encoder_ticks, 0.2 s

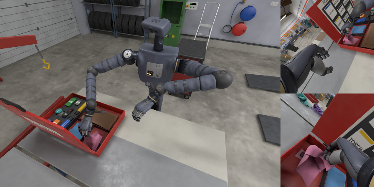R joints 50 60 -71 93 34 -38 52, 612 -339 117, 18 1 -98, 98 4 18, 0, tips 17 43 122, 21 58 125, 4 57 125, -12 53 122, -27 55 110. L joints 114 33 -116 124 51 -44 75, 480 4 318, 14 -11 -98, -77 62 -18, 39, tips 15 -20 124, 21 -74 125, 4 -74 126, -13 -74 122, -27 -77 109. Torso joints 807. Base. Camera 972 177 982, -70 -24 -67, -33 95 1
2622,2732,1238,3104,2429,1618,2638,0,17,43,122,21,58,125,4,57,125,-12,53,122,-27,55,110,3346,2426,734,3463,2633,1546,2898,39,15,-20,124,21,-74,125,4,-74,126,-13,-74,122,-27,-77,109,807,0,0,2048

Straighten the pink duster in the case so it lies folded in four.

2614,2728,1238,3098,2420,1625,2639,0,17,55,117,21,50,122,4,53,123,-12,53,122,-27,55,110,3346,2426,734,3462,2634,1546,2898,39,15,-20,124,21,-74,125,4,-74,126,-13,-75,122,-27,-76,109,807,0,0,2048
